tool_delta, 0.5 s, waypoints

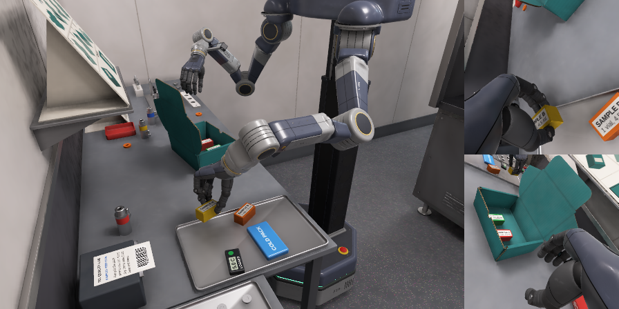R -158 398 1225, -6 98 -20, -26 -21 -94, 52, tips 15 13 124, 21 80 125, 4 80 125, -13 81 122, -27 83 109. L -70 499 621, -22 95 -21, 69 0 -72, 25, tips 15 -25 124, 24 -66 126, 7 -65 125, -10 -40 63, -21 -39 56. Base. Camera 570, -2 50 87, 100 4 0

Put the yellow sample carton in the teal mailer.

R500500500500500500501t500500500i500499500m500500500r500500500l500500500 L522480470501500501485t502481495i499509498m499509497r500499497l500499497 B500500500
